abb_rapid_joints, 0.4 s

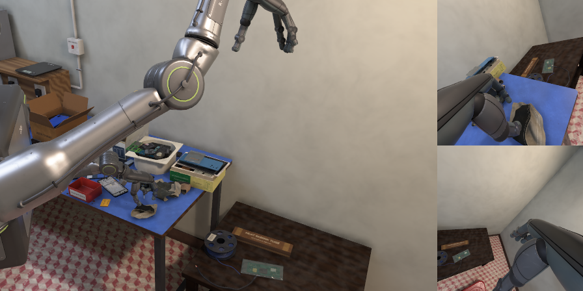R joints 111 6 46 11 -116 27, 739 33 818, 0 0 -100, 100 0 0, 114, tips 18 -13 147, 25 124 148, 5 125 149, -15 125 145, -33 123 122. L joints -10 29 113 15 -60 27, 492 448 59, 12 -4 -99, -96 -25 -10, 30, tips 18 -23 148, 18 -88 149, 8 -52 88, -11 -48 79, -25 -46 71. Torso joints 843. Camera 302 -856 1054, 31 82 -48, 94 -32 7
T_ROB_R: MoveAbsJ [111.5,5.5,45.7,11.2,-116.1,26.8], vmax, fine, tool0;
T_ROB_R: g_MoveTo 114.2;
T_ROB_R: Set_thumb [17.7,-12.6,147.0];
T_ROB_R: Set_index [25.1,124.1,148.4];
T_ROB_R: Set_middle [4.7,124.6,149.1];
T_ROB_R: Set_ring [-14.9,125.1,144.7];
T_ROB_R: Set_little [-33.4,122.9,122.4];
T_ROB_L: MoveAbsJ [-10.1,29.5,113.4,15.3,-59.8,26.6], vmax, fine, tool0;
T_ROB_L: g_MoveTo 29.5;
T_ROB_L: Set_thumb [17.9,-22.9,148.0];
T_ROB_L: Set_index [18.1,-88.5,149.4];
T_ROB_L: Set_middle [7.7,-51.9,87.9];
T_ROB_L: Set_ring [-11.3,-47.7,78.8];
T_ROB_L: Set_little [-25.0,-46.5,70.8];
Set_torso [842.7];

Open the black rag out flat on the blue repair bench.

T_ROB_L: MoveAbsJ [-4.2,22.3,113.2,0.5,-76.9,41.1], vmax, fine, tool0;
T_ROB_L: Set_thumb [17.9,-23.0,148.0];
T_ROB_L: Set_index [18.0,-88.3,149.4];
T_ROB_L: Set_ring [-11.3,-47.6,78.1];
T_ROB_L: Set_little [-24.8,-46.4,70.8];
